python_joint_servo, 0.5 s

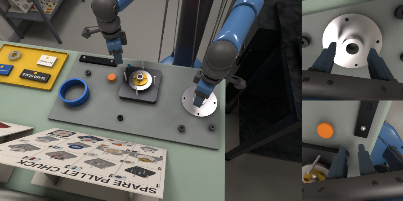R joints 4 -3 106 1 -103 -123, 418 -238 75, 0 1 -100, -87 -48 -1, 25. L joints -14 10 88 0 -98 -91, 486 117 56, 0 0 -100, 97 -26 0, 65. Torso joints 811. Base. Camera 853 40 659, -44 -14 -89, -29 96 -1
right.servo_j([0.071, -0.045, 1.851, 0.011, -1.805, -2.146])
right.gripper.move(0.025)
left.servo_j([-0.239, 0.169, 1.536, -0.001, -1.702, -1.592])
left.gripper.move(0.065)
torso.move(0.811)
base.move(0.000, 0.000, 0.000)

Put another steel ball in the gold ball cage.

right.servo_j([0.177, -0.071, 1.812, -0.002, -1.740, -1.928])
